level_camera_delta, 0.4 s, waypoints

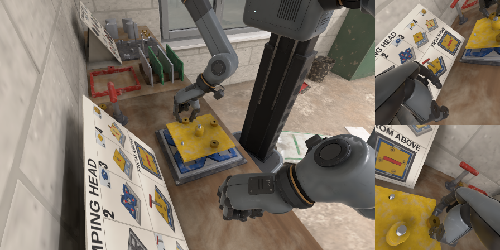R 3 464 559, 1 100 -1, -99 1 11, 9, tips 16 28 123, 25 63 124, 6 45 64, -14 43 57. L 115 409 203, 0 100 0, 97 0 -24, 24, tips 17 -19 124, 26 -74 125, 6 -44 75, -13 -41 66. Camera 1324, 2 66 75, 100 -2 0

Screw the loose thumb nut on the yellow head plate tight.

R504500498501536500491t508520494i498483494m500500500r500500500 L500501499500500500501t500500500i500500500m500500500r500500500
